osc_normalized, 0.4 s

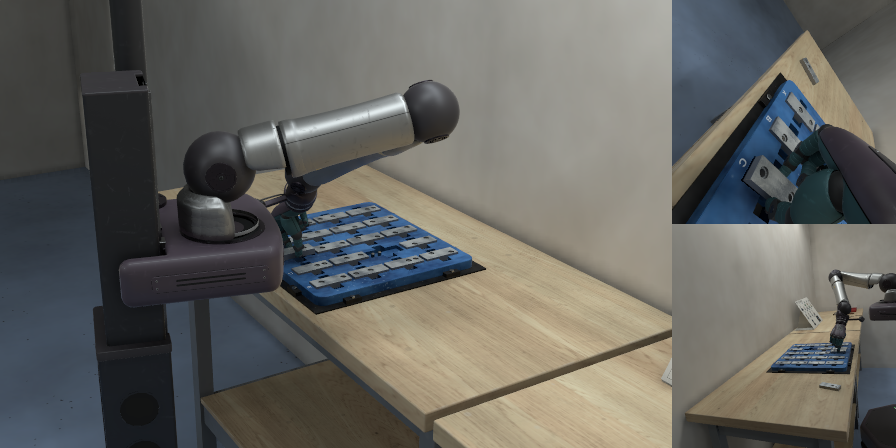R 257 346 38, 23 7 -97, -28 96 0, 12, tips 16 27 124, 15 65 125, 6 43 71, -10 40 64, -19 34 62. Base. Camera -137 -1435 810, 25 90 -37, 96 -26 0

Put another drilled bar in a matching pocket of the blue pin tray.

[-0.001, 0.003, -0.052, 0.000, 0.000, 0.000, 0.99, 0.000, 0.000, 0.000, 0.000, 0.000, 0.000, 0.000, 0.000, 0.000, 0.000, 0.000, 0.000, 0.000, 0.000, 0.000, 0.000, 0.000, 0.000]
